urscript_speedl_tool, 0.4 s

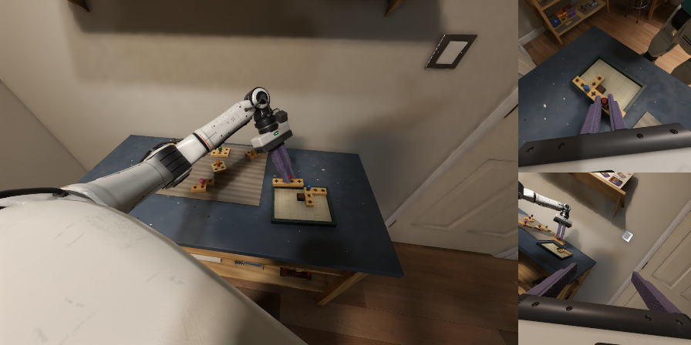R 467 282 -90, -5 7 100, 91 -40 8, 128. L 98 440 411, 41 82 -41, -71 0 -71, 16. Base. Head 33 46. Camera 526, 0 71 70, 100 0 0

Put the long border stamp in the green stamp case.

speedl(in_tool([0.000, 0.000, 0.000, 0.00, 0.00, 0.00]), a=5) # right
rq_move(0) # right
speedl(in_tool([-0.023, -0.007, 0.054, -0.04, -0.02, 0.06]), a=5) # left
rq_move(255) # left
set_base([0.000, 0.000, 0.000])
set_head([0.00, 0.00])
